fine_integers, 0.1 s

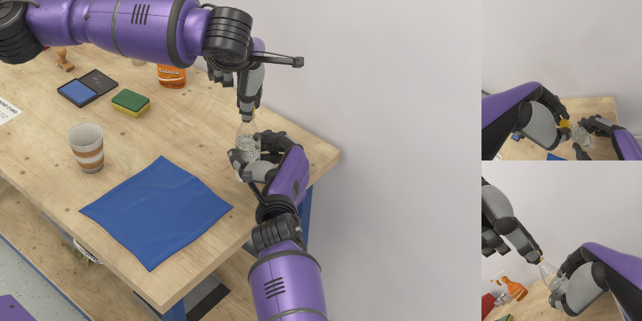R 862 -131 998, 18 94 -30, 98 -17 3, 51, tips 30 43 218, 36 122 219, 7 120 220, -22 116 212, -48 117 191. L 864 -126 1129, 0 0 -100, -78 -63 0, 18, tips 26 -59 217, 42 -105 219, 11 -103 219, -17 -75 98, -38 -73 89. Camera -6 -927 2129, 51 49 -71, 68 -73 -1
86153,-13145,99786,-15643,-13476,-11881,5134,2956,4320,21752,3635,12161,21926,669,11988,22014,-2156,11631,21230,-4767,11744,19128,86437,-12551,112866,-28321,13568,31,1836,2642,-5946,21676,4191,-10506,21910,1117,-10299,21874,-1726,-7533,9802,-3834,-7272,8855

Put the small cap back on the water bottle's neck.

86151,-13120,99631,-15652,-13467,-11843,3648,3031,8578,20493,3580,9776,21320,732,10400,21497,-2110,11189,21117,-4767,11730,19125,86425,-12490,112285,-28076,14058,42,387,3097,-9900,20180,3741,-8182,21008,1037,-8646,21128,-1753,-7580,9771,-3720,-7230,8924
